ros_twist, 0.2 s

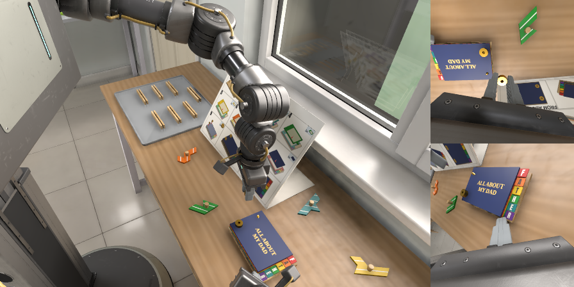R 542 -133 22, 6 69 -72, 83 -43 -35, 0. L 534 66 95, -1 0 -100, -20 98 1, 19. Base. Camera 454 -448 730, -1 75 -67, 100 1 0

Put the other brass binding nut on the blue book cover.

right_twist: {linear: {x: 0.000, y: 0.000, z: 0.000}, angular: {x: 0.00, y: 0.00, z: 0.00}}
right_gripper: {position: 0.000}
left_twist: {linear: {x: 0.084, y: -0.091, z: -0.038}, angular: {x: 0.00, y: 0.03, z: 0.30}}
left_gripper: {position: 0.010}
cmd_vel: {linear: {x: 0.000, y: 0.000}, angular: {z: 0.00}}
